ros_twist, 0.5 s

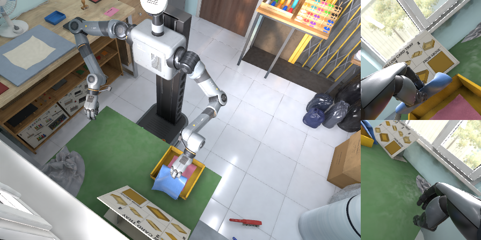R 504 -148 98, 19 7 -98, 90 38 21, 25, tips 17 26 123, 25 68 124, 6 67 124, -13 40 67. L 544 464 131, 37 0 -93, -93 3 -37, 0, tips 17 -34 124, 24 -49 125, 6 -48 125, -14 -43 56. Base. Camera 894 627 1274, -48 -24 -84, -55 83 8

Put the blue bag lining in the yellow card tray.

right_twist: {linear: {x: 0.000, y: 0.000, z: 0.000}, angular: {x: 0.00, y: 0.00, z: 0.00}}
right_gripper: {position: 0.025}
right_thumb: {thumb_x: 0.000, thumb_y: 0.000, thumb_z: 0.000}
right_index: {index_x: 0.000, index_y: 0.000, index_z: 0.000}
right_middle: {middle_x: 0.000, middle_y: 0.000, middle_z: 0.000}
right_ring: {ring_x: 0.000, ring_y: 0.000, ring_z: 0.000}
left_twist: {linear: {x: -0.135, y: -0.002, z: -0.076}, angular: {x: -0.01, y: -0.10, z: 0.00}}
left_gripper: {position: 0.000}
left_thumb: {thumb_x: 0.000, thumb_y: 0.000, thumb_z: 0.000}
left_index: {index_x: 0.000, index_y: 0.000, index_z: 0.000}
left_middle: {middle_x: 0.000, middle_y: 0.000, middle_z: 0.000}
left_ring: {ring_x: 0.000, ring_y: 0.000, ring_z: 0.000}
cmd_vel: {linear: {x: 0.000, y: 0.000}, angular: {z: 0.000}}
